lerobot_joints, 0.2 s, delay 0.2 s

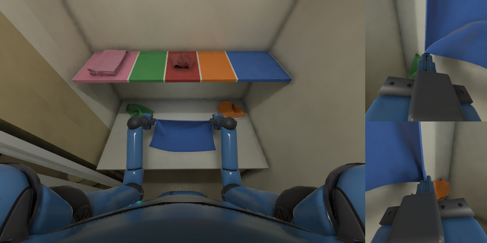R joints 2 5 110 9 -74 -102, 600 -205 925, 66 12 -74, 73 13 67, 3. L joints 4 5 110 13 -75 -108, 600 202 925, 65 -17 -74, -72 19 -67, 3. Torso joints 684. Base. Head 0 54. Camera 105 0 1600, 58 0 -81, 0 -100 0
{"right_j1.pos": 2.4, "right_j2.pos": 5.1, "right_j3.pos": 110.2, "right_j4.pos": 8.8, "right_j5.pos": -74.1, "right_j6.pos": -101.8, "right_grip.pos": 3, "left_j1.pos": 3.9, "left_j2.pos": 5.5, "left_j3.pos": 109.6, "left_j4.pos": 13.0, "left_j5.pos": -74.8, "left_j6.pos": -107.6, "left_grip.pos": 4, "t1.pos": 684.4, "forward.pos": 0.0, "left.pos": 0.0, "turn_left.pos": 0.0, "pan.pos": 0.1, "tilt.pos": 54.3}

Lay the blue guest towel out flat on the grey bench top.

{"right_j1.pos": 2.4, "right_j2.pos": 5.1, "right_j3.pos": 110.1, "right_j4.pos": 8.8, "right_j5.pos": -74.2, "right_j6.pos": -101.8, "right_grip.pos": 0, "left_j1.pos": 3.8, "left_j2.pos": 5.5, "left_j3.pos": 109.6, "left_j4.pos": 12.9, "left_j5.pos": -74.9, "left_j6.pos": -107.6, "left_grip.pos": 0, "t1.pos": 684.4, "forward.pos": 5.2, "left.pos": 0.0, "turn_left.pos": 0.0, "pan.pos": 0.0, "tilt.pos": 54.3}
